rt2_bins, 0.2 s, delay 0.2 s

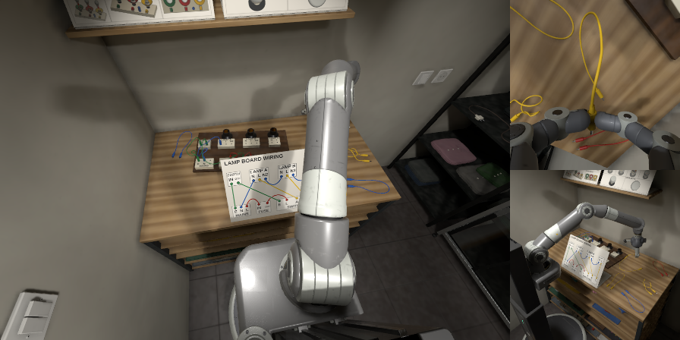R 717 -332 176, 10 -4 -99, 84 54 6, 4, tips 0 -18 158, 30 125 156, 0 10 159, -30 123 158. Base. Head -9 55. Camera 11 145 877, 56 -9 -82, -16 -99 0

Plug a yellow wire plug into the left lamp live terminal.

0 118 134 165 142 134 94 255 128 128 128 128 128 128 128 128 128 128 128 128 128 128 128 128 128
